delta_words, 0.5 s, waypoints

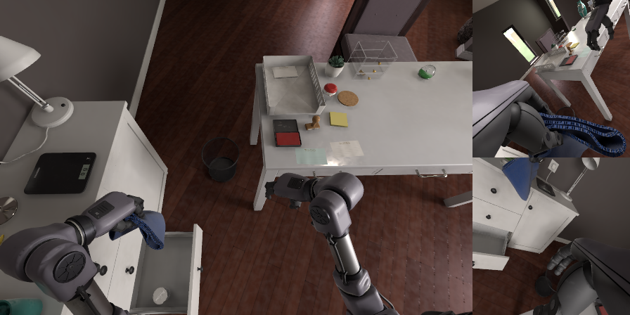R 143 657 195, 0 100 0, -87 0 50, 60, tips 15 9 125, 24 84 125, 5 84 125, -11 40 66, -27 37 60. L -261 570 125, 6 99 11, -52 12 -84, 6, tips 15 -30 126, 21 -51 126, 5 -52 125, -12 -43 56, -28 -40 51. Base. Head -20 62. Camera 1544, 0 88 47, 100 0 0

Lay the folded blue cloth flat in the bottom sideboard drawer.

R down 124 close 1t500500500i500501500m500501499r500500500l500500500 L down 123 tipaway 0 close 6t501480494i499509497m500505498r500500501l500500500 E499500
